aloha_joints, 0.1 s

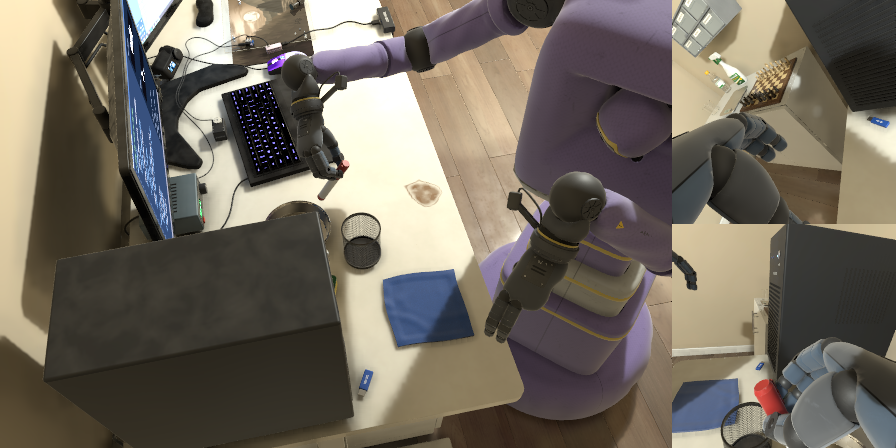R joints 0 44 33 90 94 -85 -19, 398 -475 207, -2 62 -79, 97 20 13, 12, tips 17 27 105, 26 54 106, 7 54 106. L joints 53 -13 -45 88 -1 -105 46, 523 -59 266, 0 0 -100, -100 0 0, 83, tips 17 11 104, 26 -92 107, 7 -92 107. Torso joints 363. Camera 982 3 1095, -44 -37 -82, -57 82 -7
[0.924, -0.222, -0.783, 1.533, -0.021, -1.824, 0.802, 1.00, 0.017, 0.011, 0.104, 0.026, -0.092, 0.107, 0.007, -0.092, 0.107, 0.000, 0.767, 0.571, 1.573, 1.637, -1.481, -0.334, 0.15, 0.017, 0.027, 0.105, 0.026, 0.054, 0.106, 0.007, 0.054, 0.106, 0.363]

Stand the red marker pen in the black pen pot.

[0.924, -0.222, -0.783, 1.533, -0.021, -1.824, 0.802, 1.00, 0.017, 0.011, 0.104, 0.026, -0.092, 0.107, 0.007, -0.092, 0.107, -0.002, 0.738, 0.575, 1.647, 1.640, -1.446, -0.127, 0.00, 0.018, 0.050, 0.096, 0.026, 0.038, 0.099, 0.007, 0.045, 0.103, 0.363]
